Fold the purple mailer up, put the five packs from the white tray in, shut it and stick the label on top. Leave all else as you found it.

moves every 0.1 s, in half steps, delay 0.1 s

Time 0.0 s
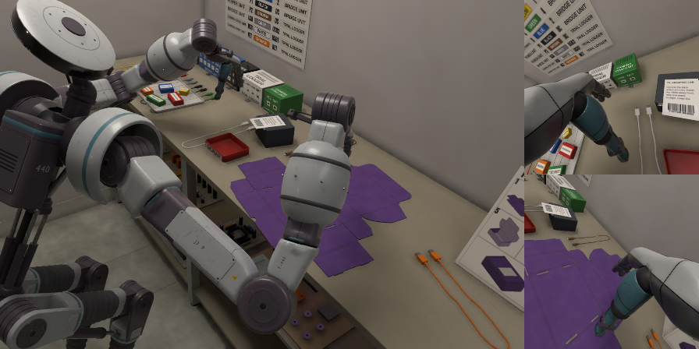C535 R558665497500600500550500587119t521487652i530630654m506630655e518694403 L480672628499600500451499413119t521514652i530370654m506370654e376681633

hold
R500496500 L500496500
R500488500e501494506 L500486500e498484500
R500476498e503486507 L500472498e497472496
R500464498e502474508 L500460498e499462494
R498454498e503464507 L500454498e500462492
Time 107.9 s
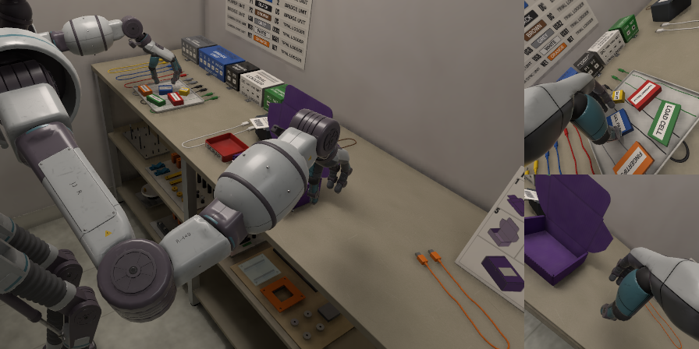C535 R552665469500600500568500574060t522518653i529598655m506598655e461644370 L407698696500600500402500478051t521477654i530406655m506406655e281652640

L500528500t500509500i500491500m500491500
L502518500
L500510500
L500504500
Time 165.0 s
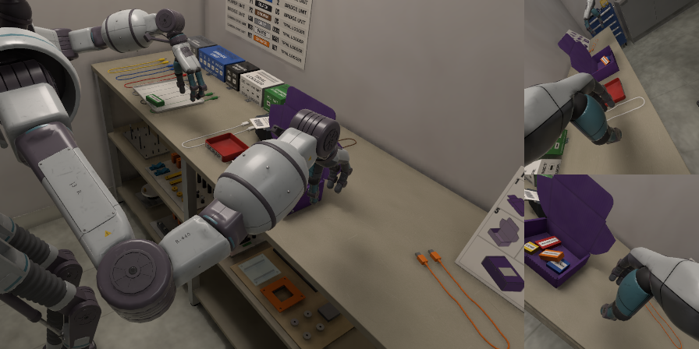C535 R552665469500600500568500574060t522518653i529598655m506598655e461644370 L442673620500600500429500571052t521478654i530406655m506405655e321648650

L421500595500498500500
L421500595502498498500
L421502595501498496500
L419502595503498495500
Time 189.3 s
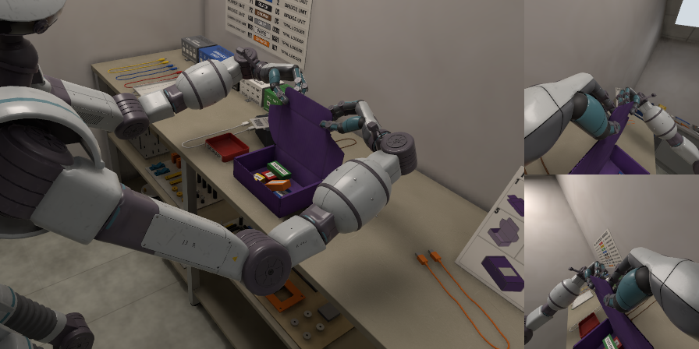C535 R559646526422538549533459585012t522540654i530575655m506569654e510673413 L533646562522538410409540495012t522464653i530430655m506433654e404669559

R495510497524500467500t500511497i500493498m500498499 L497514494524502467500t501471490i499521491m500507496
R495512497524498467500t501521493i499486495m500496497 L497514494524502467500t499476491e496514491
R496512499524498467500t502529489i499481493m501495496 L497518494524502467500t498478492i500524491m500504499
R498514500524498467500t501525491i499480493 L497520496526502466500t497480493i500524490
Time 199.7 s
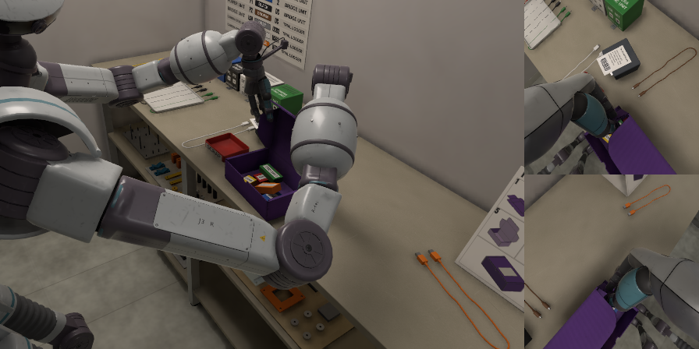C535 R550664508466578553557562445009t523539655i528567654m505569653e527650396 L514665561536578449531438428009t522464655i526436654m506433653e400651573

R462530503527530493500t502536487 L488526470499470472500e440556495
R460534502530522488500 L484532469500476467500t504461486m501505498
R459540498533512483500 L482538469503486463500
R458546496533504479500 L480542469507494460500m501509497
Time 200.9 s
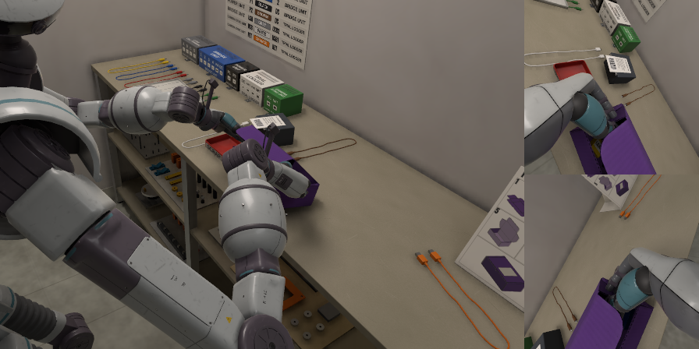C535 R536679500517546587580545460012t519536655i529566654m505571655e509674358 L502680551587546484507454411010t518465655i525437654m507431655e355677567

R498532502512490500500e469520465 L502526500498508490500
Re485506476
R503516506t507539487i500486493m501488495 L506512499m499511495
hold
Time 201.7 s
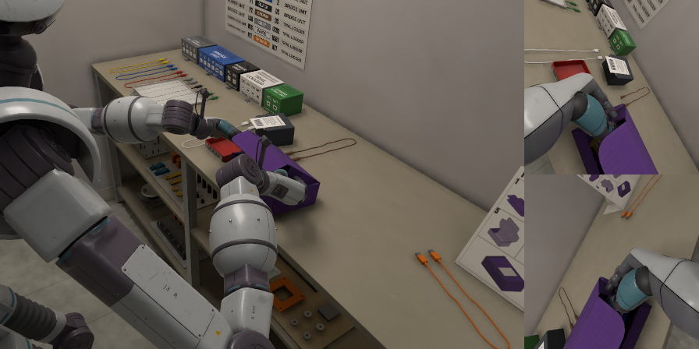C535 R536682500519541589583543463013t518535655i529565653m506571655e504679353 L501683551590541485504458409011t517465655i527437654m506430655e348680564

Ri499501500m500501500 Li499499500m501499500
Rt501500500 Li499499500
Rt501500500i500501500m500502500 Lt501500500m500498500
Rt501498500i500503500m500504500 Lt501502499i499497499m500496499
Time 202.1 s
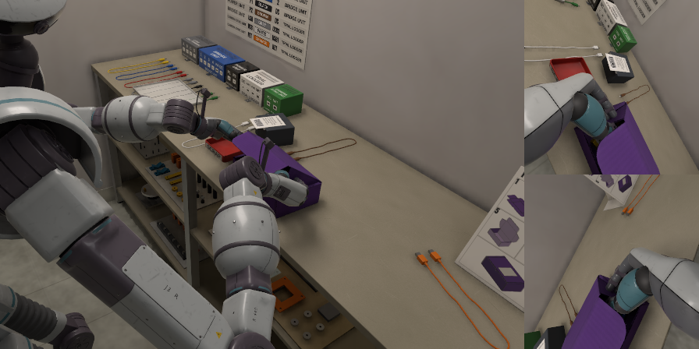C535 R536683500516540590582545466017t517532655i528568654m506572655e504679352 L501684551590540482502455411015t515468655i526434654m507429655e347680565

Rt502497499i500510500m500508499 Lt503504499i500490500m500492500
Rt503496498i501514499m500510499 Lt505505499i500487499m499490500
Rt503494498i501519499m500509499 Lt506507499i503478500m499488500
Ri501515500m500511500 Lt503507499i504482500m499489499
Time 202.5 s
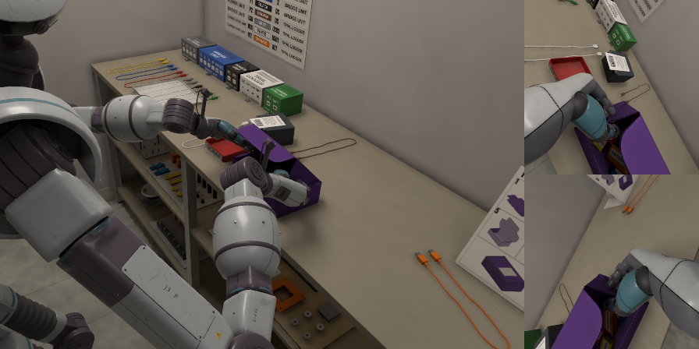C535 R536683500514540591583546467030t520529654i529579653m506581654e504678351 L501684551590540481501455411029t519471654i526424654m506420655e347679565

Rt501498500i501507501m500507500 Lt501507500i504486501m500488500
Rt500501500m500503500 Lt500505500
Lt500502500m500495500
Lt500499500m500497500
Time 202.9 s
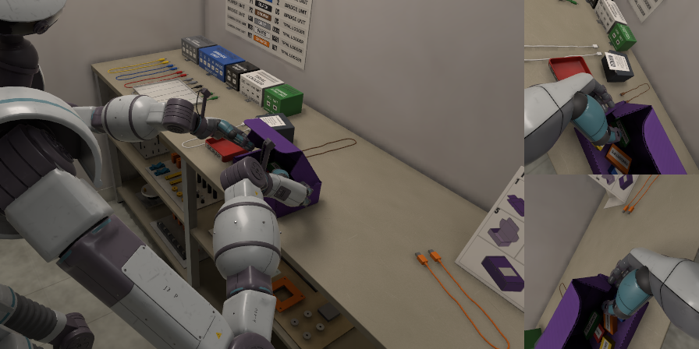C535 R536683501514540591583546467042t521526653i530589654m506589654e504678351 L501684551590540481501455411051t521479653i530407654m506408655e347679565

Rt500501500
R500500498 L498500500
R499498494 L490498502
R497494486 L481492506
R494488471 L463484509
R493480454498500498500 L449476512500502502500e451464520
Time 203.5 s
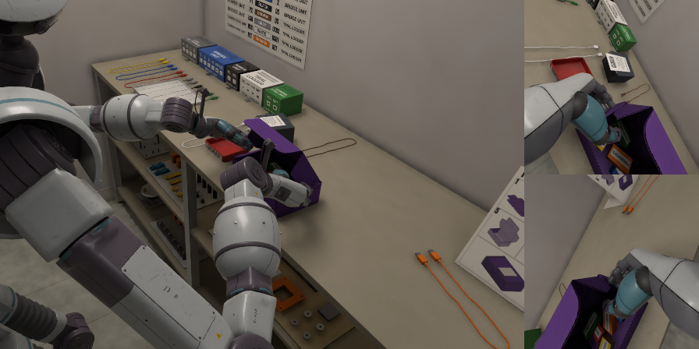C535 R535683499514540591583546467040t521528653i530589654m506588654e504678350 L500683551590540481501455411051t521478653i530407654m506406654e345678565

R492468440495496497500 L444472517507508507500m500501500e443446531
R492454438491490494500 L454468523514514509500e450434538
R499448453482482489500 L474476523521520514500
R505444475475476485500 L496484523524524518500
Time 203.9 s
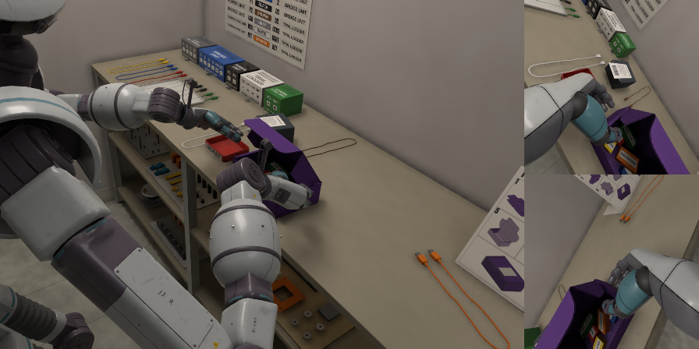C535 R534677489513542590584543468040t521528653i530589654m506588654e504670339 L490678554587544479498459409050t521478653i530407654m506407654e335669571

R509444492472474483500 L510488522526526519500
R507448497472474483500e537438501 L512490522527526521500
R507446497472474483500 L510488518527526521500
R507444495472472481500 L507486517526528519500
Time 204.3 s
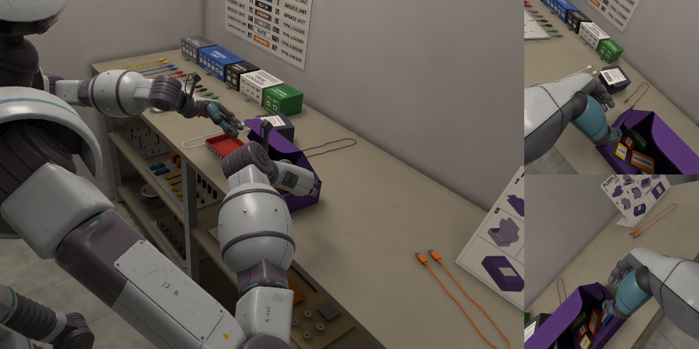C535 R534666485504557582593528476040t521528653i530589654m506588654e511658337 L490676558576559474487474404050t521478653i530407654m506407654e336660576

R505448495472472481500 L507490517526528519500
R506448499472472483500 L509490517528526519500
R505450507472474483500 L511490516528526519500
R503454516472474483500 L511490516526526519500e522466518
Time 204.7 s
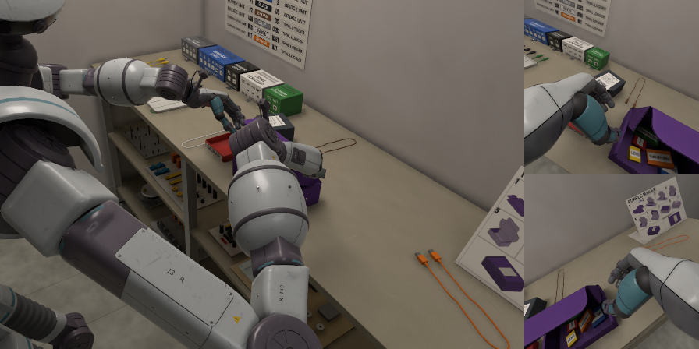C535 R535656484498572570599512490040t521528653i530589654m506588654e517647339 L491674562562574473471490405050t521478653i530407654m506407654e340653580

R499460527472474483500 L509488517526526519500
R497464537472474483500 L509488517526526519500
R492472553474474481500e536476579 L509490515526526519500
R490480565474474481500 L511490514526526519500
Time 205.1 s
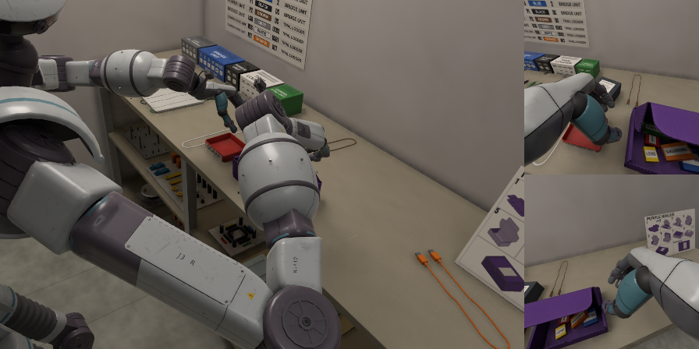C535 R535648487496584554600500507040t521528653i530589654m506588654e524642349 L492672565547586478455502411050t521478653i530407654m506407654e344647583

R488482574472474481500 L511490514526526517500
R488484576472474483500 L511490514526526517500
R486484576472474483500 L511492514526526517500
R486486574472474481500e521464598 L514492511526528517500
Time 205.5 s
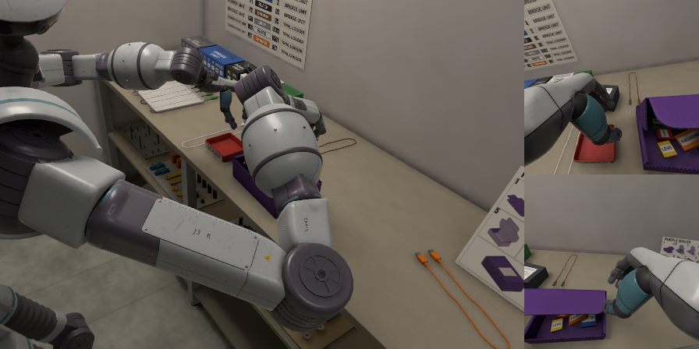C535 R533645501499593536596491526040t521528653i530589654m506588654e530638368 L493671568531594487439510422050t521478653i530407654m506407654e349642585

R484484574474474481500 L520492508524530518500
R484488574474474481500 L524494508521532516500
R486496574474474483500 L529498503517534513500e532480506
R488506565477478484500 L533502502514536511500e531482504
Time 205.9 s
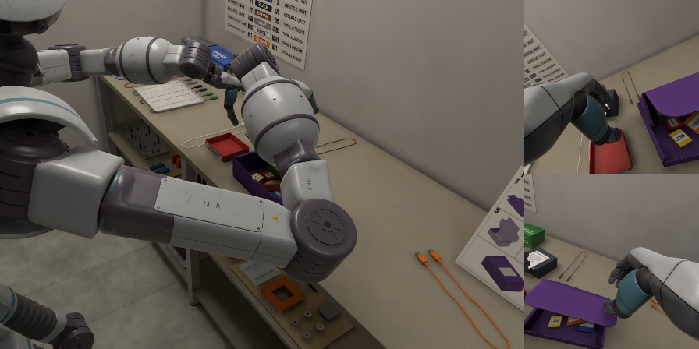C535 R530642515506598518588487545040t521528653i530589654m506588654e533631388 L496670571518598498422513438050t521478653i530407654m506407654e356639587

R492516540486486491500 L538504499510538510500e535486501
R495520515 L545506491506540509500e538492499
R500516500 L550508484501540506500e542496498
L553510481497540505500e544498498
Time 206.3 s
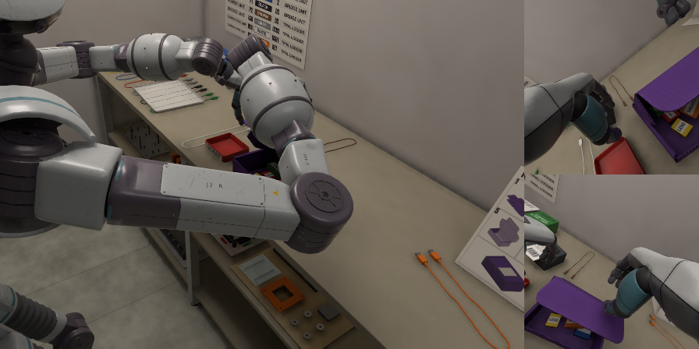C535 R529645524512599507582486556040t521528653i530589654m506588654e533628399 L504671571510599502408510462050t521478653i530407654m506407654e363636587

L554512483494540503500
L553512488494542503500
L550514486495542505500
L550512484495540505500
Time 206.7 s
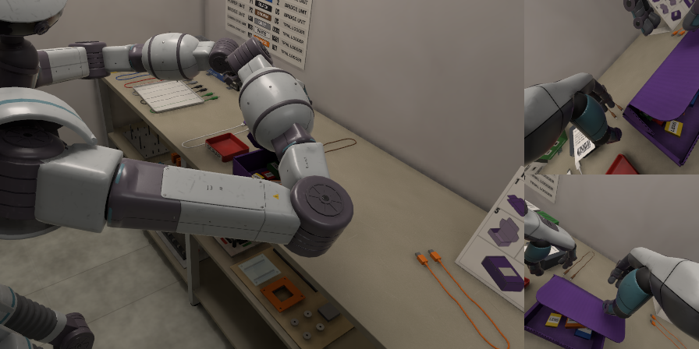C535 R529645524512599508582486556040t521528653i530589654m506588654e533629399 L514673567506600498401506489050t521478653i530407654m506407654e373635586

L552512484495540505500
L552512484494540503500
L552512484494540503500
L552512484495540505500
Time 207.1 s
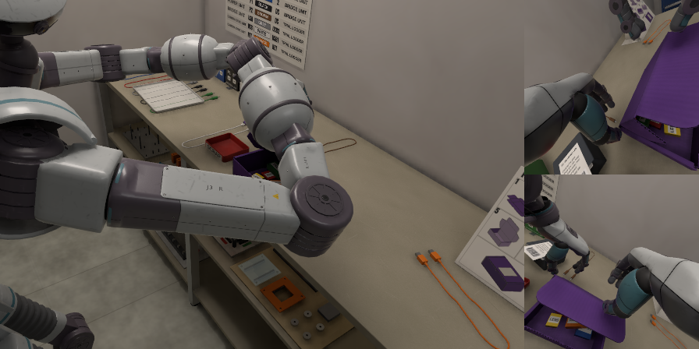C535 R529645523512599508582486556040t521528653i530589654m506588654e533629399 L524675564501600493402502518050t521478653i530407654m506407654e387636583

L552512484495542505500
L554512483497542505500
L554514483497540505500
L555514481497540507500
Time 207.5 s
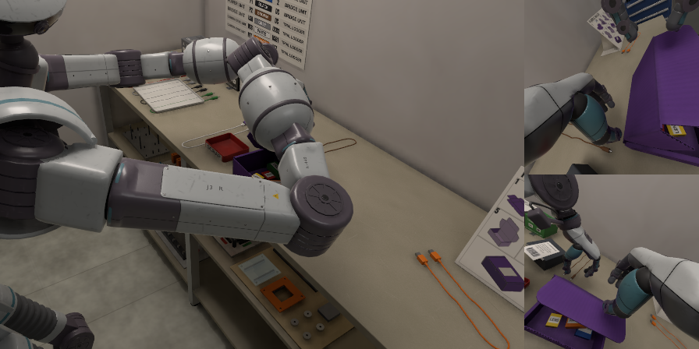C535 R529645524512599508582486556040t521528653i530589654m506588654e533629399 L534678561495599489411501546050t521478653i530407654m506407654e404637576

L555514481497540507500
L557516479497540507500
L556528473497538505500
L552538463497536505500
